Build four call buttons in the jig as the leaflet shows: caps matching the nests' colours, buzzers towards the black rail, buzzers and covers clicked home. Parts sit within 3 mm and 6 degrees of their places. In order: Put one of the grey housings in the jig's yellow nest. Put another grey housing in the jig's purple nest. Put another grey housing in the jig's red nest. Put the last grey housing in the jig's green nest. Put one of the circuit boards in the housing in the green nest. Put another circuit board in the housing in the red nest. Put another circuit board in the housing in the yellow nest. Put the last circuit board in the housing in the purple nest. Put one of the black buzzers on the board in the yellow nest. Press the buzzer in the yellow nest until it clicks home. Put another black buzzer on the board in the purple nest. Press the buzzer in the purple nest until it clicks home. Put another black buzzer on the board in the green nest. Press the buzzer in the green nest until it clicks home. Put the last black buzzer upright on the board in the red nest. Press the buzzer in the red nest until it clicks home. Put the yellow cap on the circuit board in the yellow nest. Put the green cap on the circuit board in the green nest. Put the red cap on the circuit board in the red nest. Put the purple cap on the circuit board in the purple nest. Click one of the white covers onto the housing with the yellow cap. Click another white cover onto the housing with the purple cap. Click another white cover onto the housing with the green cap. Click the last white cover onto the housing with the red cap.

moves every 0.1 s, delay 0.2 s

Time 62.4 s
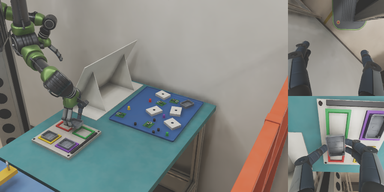C530 R424689533501600500455501411042t500471645i512529647m488529647e368619584 L360683683512599501401512490126t500575645i512426647m488426647e291594675

R481508511500505501500
R489507506500503500500
hold
hold
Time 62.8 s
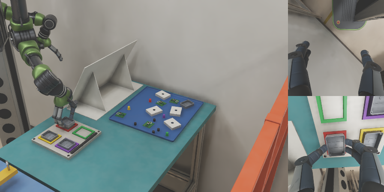C530 R414692538500600500447500415042t500471645i512529647m488529647e363617595 L360683683512599501401512490126t500575645i512426647m488426647e291594675

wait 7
R501500500
hold
hold
hold
R501501501499500500500
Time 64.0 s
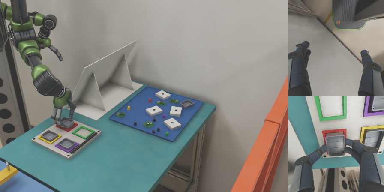C530 R414693538500600500446500416042t500471645i512529647m488529647e363616596 L360683683512599501401512490126t500575645i512426647m488426647e291594675

R501503501498500501500
hold
R500503501
R500504501
R500505500
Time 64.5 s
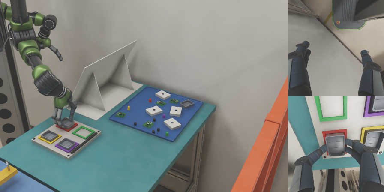C530 R414694539500600499446499416042t500471645i512529647m488529647e363616596 L360683683512599501401512490126t500575645i512426647m488426647e291594675

R500504500
hold
hold
Rt500505500i500494499m500494499
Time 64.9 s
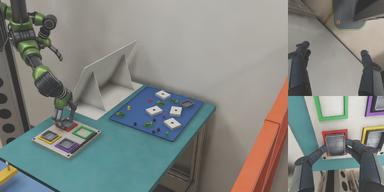C530 R414695539499600498446498416042t500471645i512529647m488529647e363616596 L360683683512599501401512490126t500575645i512426647m488426647e291594675

Rt500502500i500498500m500498500
Rt500499500i500501500m500501500
Rt500498499i500503500m500503500
Rt500497500i500504500m500504500
Rt500497500i500504500m500504500
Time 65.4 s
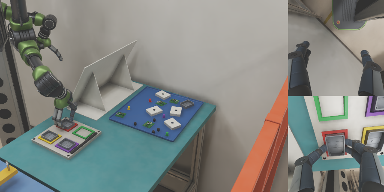C530 R414695539499600498446498416043t500469645i512529647m488529647e363616596 L360683683512599501401512490126t500575645i512426647m488426647e291594675

Ri500504500m500504500
hold
Rt500499500
R501498500t500499500
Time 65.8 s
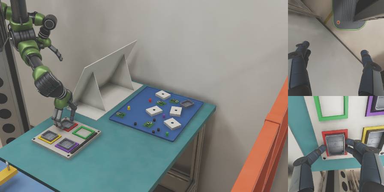C530 R414695539499600498446498416050t500466645i512533647m488533647e363616596 L360683683512599501401512490126t500575645i512426647m488426647e291594675

R501495500
R503487499t500499500
R507479496
R521472487
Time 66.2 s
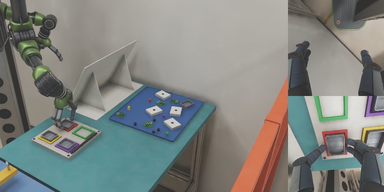C530 R414694539499600498446498416053t500465645i512535647m488535647e363616596 L360683683512599501401512490126t500575645i512426647m488426647e291594675

R538470478
R556472471
R569477469
R577481471500499499500
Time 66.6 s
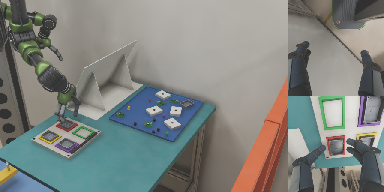C530 R422685534499600498446498416053t500465645i512535647m488535647e364617592 L360683683512599501401512490126t500575645i512426647m488426647e291594675

R581485476500497499500
R581487483500492499500
R580489489500485499500
R576491494500478499500
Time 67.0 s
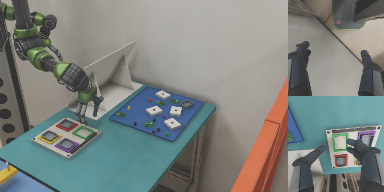C530 R447680524499600498448498415053t500465645i512535647m488535647e375620574 L360683683512599501401512490126t500575645i512426647m488426647e291594675

R573492499500472499500
R568494503501466500500
R564495507501462500500
R559496511501459500500
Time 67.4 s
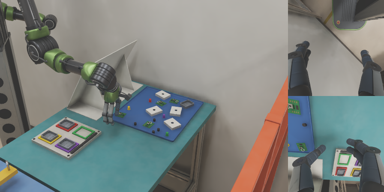C530 R472677522500600498471498404053t500465645i512535647m488535647e395617559 L360683683512599501401512490126t500575645i512426647m488426647e291594675

R554496514500456499500
R547497517500453499500
R541498520500451498500
R534499522500449500500
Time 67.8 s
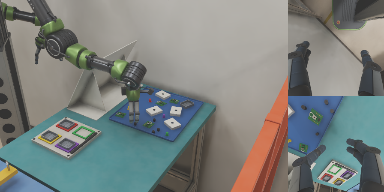C530 R492676525501600499518498402053t500465645i512535647m488535647e417607550 L360683683512599501401512490126t500575645i512426647m488426647e291594675

R528500523500447501500
R520500524500445501500
R512502525500444500500
R503503525500446500500
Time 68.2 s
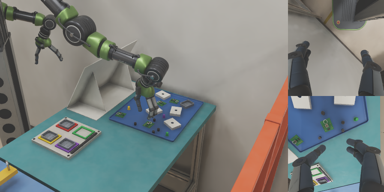C530 R504677531502600499569498428053t500465645i512535647m488535647e437592548 L360683683512599501401512490126t500575645i512426647m488426647e291594675

R498504523500449501500
R493505520500455502500
R490506517500461502500
R489508514500469501500
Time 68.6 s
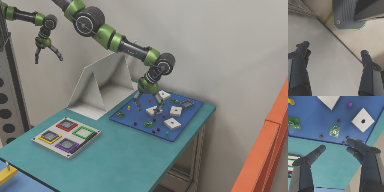C530 R506678539502600500598499481053t500465645i512535647m488535647e446585554 L360683683512599501401512490126t500575645i512426647m488426647e291594675

R490508511500475501500
R492508508499483500500
R494507505499489500500
R496505503
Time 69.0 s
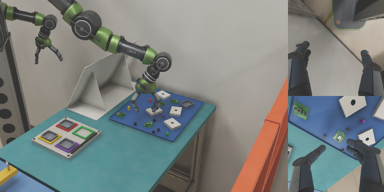C530 R503681543500600501599500517053t500465645i512535647m488535647e443591560 L360683683512599501401512490126t500575645i512426647m488426647e291594675

R498502501500497500500
hold
hold
hold
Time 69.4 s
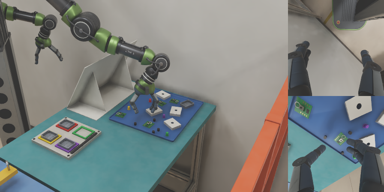C530 R502683544500600500597500524053t500465645i512535647m488535647e441593562 L360683683512599501401512490126t500575645i512426647m488426647e291594675

hold
hold
hold
R498498501
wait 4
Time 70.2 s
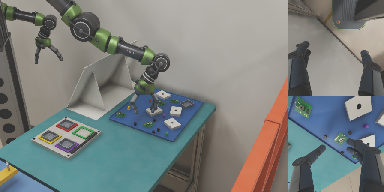C530 R502682544500600500597500524053t500465645i512535647m488535647e441593562 L360683683512599501401512490126t500575645i512426647m488426647e291594675

B503497503
B512490513
B525481527
B537472540
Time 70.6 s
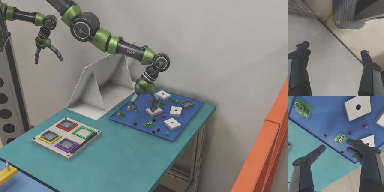C530 R503682545500600500597500525053t500465645i512535647m488535647e441593562 L360683683512599501401512489126t500575645i512426647m488426647e291594674

B544467546
B545466547
B540469543
B531476534
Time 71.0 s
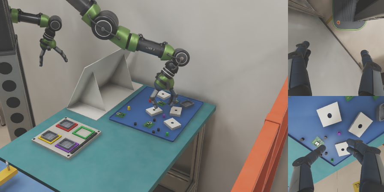C530 R533683557500600500593500537053t500465645i512535647m488535647e470593566 L373683674512599503404512476126t500575645i512426647m488426647e305594657

B518486521
hold
hold
hold
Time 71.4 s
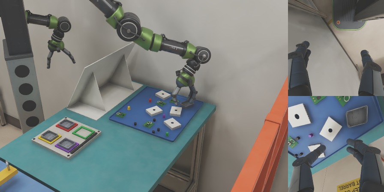C530 R548683564499600500590501543053t500465645i512535647m488535647e482594569 L381683671511599504405512470126t500575645i512426647m488426647e313594649

hold
hold
hold
hold
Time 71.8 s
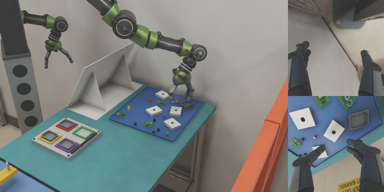C530 R545682565500600500590500543053t500465645i512535647m488535647e482593570 L378683672512599504405513470126t500575645i512426647m488426647e312594649

hold
hold
hold
hold
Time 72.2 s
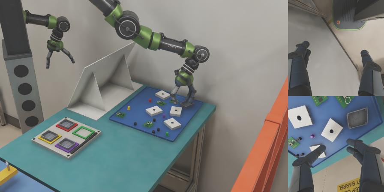C530 R547683564500600500590500543053t500465645i512535647m488535647e483593570 L380683671512599504405512470126t500575645i512426647m488426647e313594649

hold
hold
R500496501500496500500
R501492503500491500500
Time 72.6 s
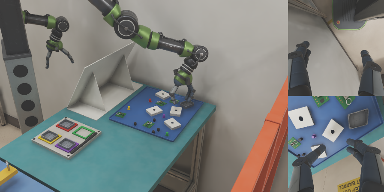C530 R546682565500600500590500543053t500465645i512535647m488535647e483593570 L379683671512599504405512470126t500575645i512426647m488426647e313594649

R502490508500481500500
R504490512500471500500
R507493518500460500500
R509495520500452500500
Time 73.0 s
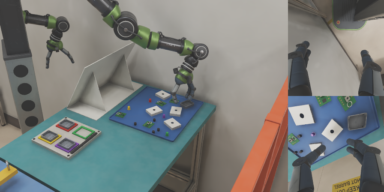C530 R547680566500600500584500554053t500465645i512535647m488535647e481594571 L379683671512599504405512470126t500575645i512426647m488426647e313594649

R510499522500448500500
R510501522500446499500
R510504522500446499500
R509507522500446499500
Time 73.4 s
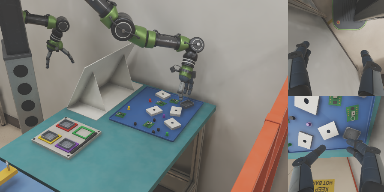C530 R550679572499600501544500590053t500465645i512535647m488535647e478597576 L379683671512599504405512470126t500575645i512426647m488426647e313594649

R509510521499449499500
R509514519500453499500
R507517517500460499500
R507519514500466499500
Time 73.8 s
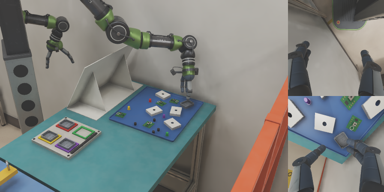C530 R554682579499600500485500599053t500465645i512535647m488535647e471602579 L379683671512599504405512470126t500575645i512426647m488426647e313594649

R504521510500475499500
R502521507500482499500
R501518504501489499500
R500514503
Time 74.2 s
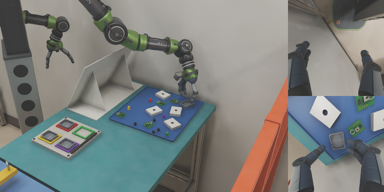C530 R556688584499600500450500587053t500465645i512535647m488535647e469603580 L379683671512599504405512470126t500575645i512426647m488426647e313594649

R499508501500498500500
hold
hold
hold
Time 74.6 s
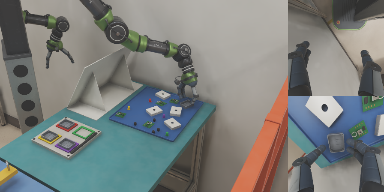C530 R557693585500600500444500583053t500465645i512535647m488535647e470602581 L379683671512599504405512470126t500575645i512426647m488426647e313594649

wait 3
R499502501500499500500
R500505502
R500509502
R500511501500499499500
R499511501
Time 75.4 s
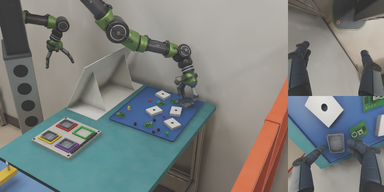C530 R557694585500600500443500582053t500465645i512535647m488535647e471602581 L379683671512599504405512470126t500575645i512426647m488426647e313594649

R499509500
R498505500501500500500
hold
hold
